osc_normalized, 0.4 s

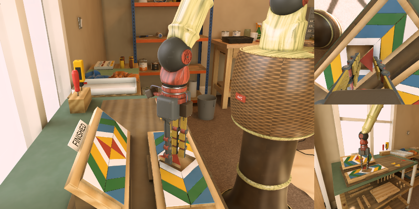R 605 234 71, 0 0 -100, 84 55 0, 36. Base. Camera 837 759 445, -31 -88 -37, -94 34 -1

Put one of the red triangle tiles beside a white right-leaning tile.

[-0.017, 0.002, -0.034, 0.000, 0.000, 0.000, 0.55, 0.000, 0.000, 0.000]
